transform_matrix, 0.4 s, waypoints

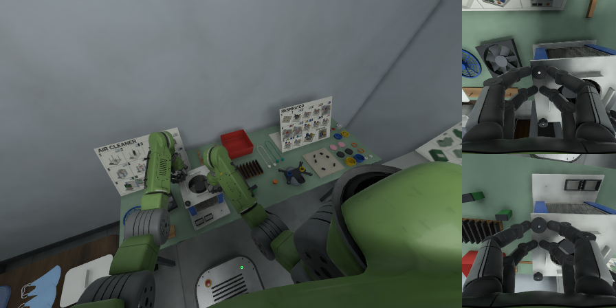R 465 -96 173, 7 1 -100, -13 99 0, 24, tips 19 -19 146, 18 21 145, -18 7 146, -18 -10 145. L 576 76 174, -7 0 -100, 0 -100 0, 23, tips 19 20 146, 18 -19 146, -18 -9 145, -18 8 146. Base. Head -21 52. Camera 105 -27 883, 58 -22 -79, -35 -94 0
right matrix: -0.988 -0.134 0.071 0.465 -0.133 0.991 0.012 -0.096 -0.072 0.002 -0.997 0.173; gripper: 0.024; thumb: 0.019 -0.019 0.146; index: 0.018 0.021 0.145; middle: -0.018 0.007 0.146; ring: -0.018 -0.010 0.145
left matrix: 0.998 0.002 -0.065 0.576 0.001 -1.000 -0.003 0.076 -0.065 0.003 -0.998 0.174; gripper: 0.023; thumb: 0.019 0.020 0.146; index: 0.018 -0.019 0.146; middle: -0.018 -0.009 0.145; ring: -0.018 0.008 0.146
base: 0.000 0.000 0.000
head: -0.360 0.901

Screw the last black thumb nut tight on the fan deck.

right matrix: -0.988 -0.136 0.072 0.465 -0.135 0.991 0.011 -0.097 -0.073 0.002 -0.997 0.173; gripper: 0.039; thumb: 0.018 -0.027 0.146; index: 0.018 0.027 0.146; middle: -0.018 0.025 0.147; ring: -0.018 -0.025 0.146
left matrix: 0.998 0.002 -0.067 0.576 0.001 -1.000 -0.003 0.077 -0.067 0.003 -0.998 0.174; gripper: 0.037; thumb: 0.019 0.027 0.146; index: 0.018 -0.026 0.146; middle: -0.018 -0.025 0.146; ring: -0.018 0.025 0.147
head: -0.359 0.901
